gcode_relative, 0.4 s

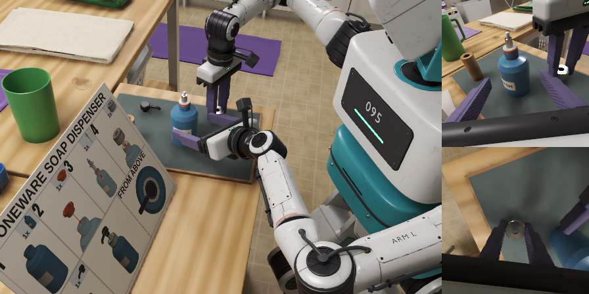R 316 -374 37, 0 0 -100, 81 58 0, 37. L 403 -281 83, 33 -85 -41, -93 -36 -1, 100. Base. Camera 645 520 810, -26 -68 -69, -95 31 6

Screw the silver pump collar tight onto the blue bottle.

T1 G91 G1 X8.7 Y3.5 Z74.1 A0.2 B-0.3 C14.1 S0.3
T2 G91 G1 X15.4 Y-40.8 Z-19.2
